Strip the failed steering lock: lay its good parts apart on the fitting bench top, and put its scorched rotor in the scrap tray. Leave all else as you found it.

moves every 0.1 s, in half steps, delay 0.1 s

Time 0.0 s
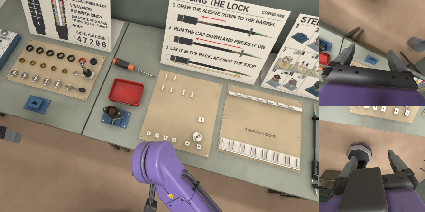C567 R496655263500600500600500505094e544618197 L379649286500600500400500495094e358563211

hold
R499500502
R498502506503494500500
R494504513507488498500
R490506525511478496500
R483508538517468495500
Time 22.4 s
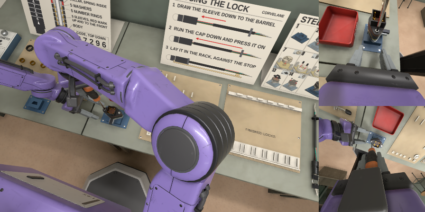C567 R447642320500600500596500529031e510567268 L439690322574564479472500404050e351586321

hold
hold
R500504500499452502500
R500504500500404500500e528542525
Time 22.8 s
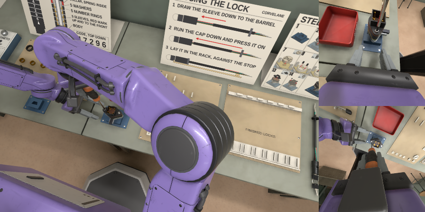C567 R447642320500600500595500531031e510567268 L439690322574564479472500404050e351586321

R500504500500370500500
R501504498498360499500e537564534
R503504500498358499500
R501504498498358499500e526566531
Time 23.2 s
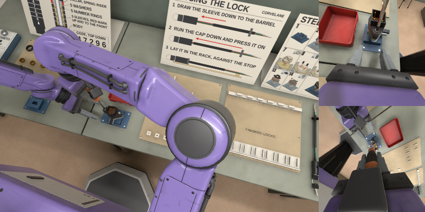C567 R447641320500600500549500587031e515575272 L439690322574564479472500404050e351586321

R500504500497358500500
R500504500498358499500e519570528
R502504501498358499500
R503504500500356500500e511570524
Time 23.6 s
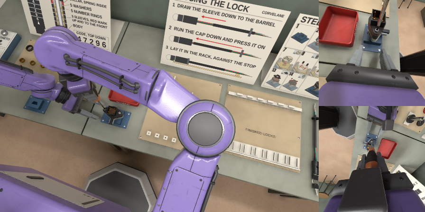C567 R446641320501600500468500595031e519585277 L439690322574564479472500404050e351586321

R502504501500356500500
R502504501500356500500e505572519
R502504501500358500500
R502504501500358500500e496574517
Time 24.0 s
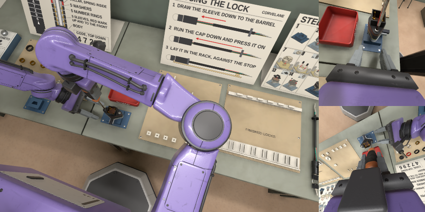C567 R447641320500600500404500528031e520600282 L439690322574564479472500404050e351586321

R502504501500358500500
R502504501500364500500
R500504500500404500500e491546508
R500504500501450498500
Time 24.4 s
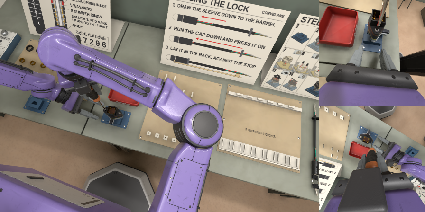C567 R447641320500600500409500458031e519608284 L439690322574564479472500404050e351586321

hold
hold
hold
R502498501
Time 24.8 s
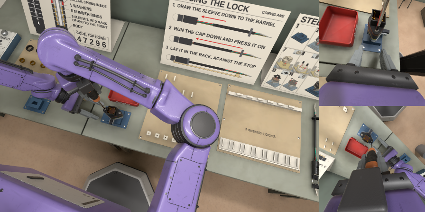C567 R446641320500600500415500447031e518611284 L439690322574564479472500404050e351586320

R502490501500508500500
R500490500500550500500
R500490500500596500500e506452492
R501496498501632498500e507438488
